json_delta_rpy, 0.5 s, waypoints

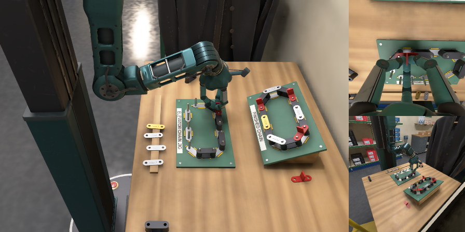R 356 61 63, 11 -1 -99, -52 -85 -5, 0, tips 0 -8 152, 8 5 152, -7 4 152. Base. Camera 177 -681 752, 4 71 -70, 100 -5 1

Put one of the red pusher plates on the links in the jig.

{"arm": {"position": {"x": -0.8, "y": 0.1, "z": -3.0}, "rotation": {"roll": 0.4, "pitch": 0.4, "yaw": 0.0}, "thumb": {"thumb_x": 1.0, "thumb_y": 10.0, "thumb_z": -5.0}, "index": {"index_x": -11.9, "index_y": -11.0, "index_z": -8.9}, "middle": {"middle_x": 11.0, "middle_y": -7.0, "middle_z": -7.0}}, "base": {"forward": 0.1, "left": 0.0, "turn_left": 0.0}}
